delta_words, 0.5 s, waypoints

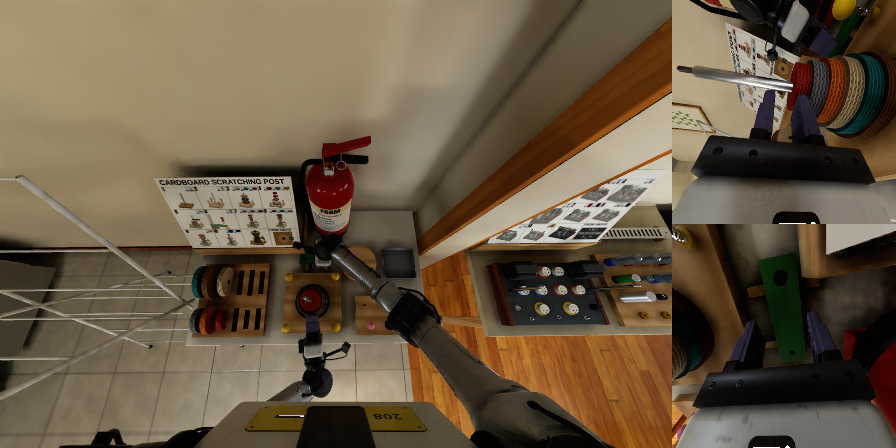R -74 888 199, -31 95 0, -2 0 100, 54. L -78 798 -25, -13 -1 99, 0 100 1, 24. Base. Head 0 69. Camera 913, 0 93 36, 100 0 0

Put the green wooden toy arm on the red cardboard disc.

R down 32 away 4 tipnear 1 cw 1 L right 0 B500500500
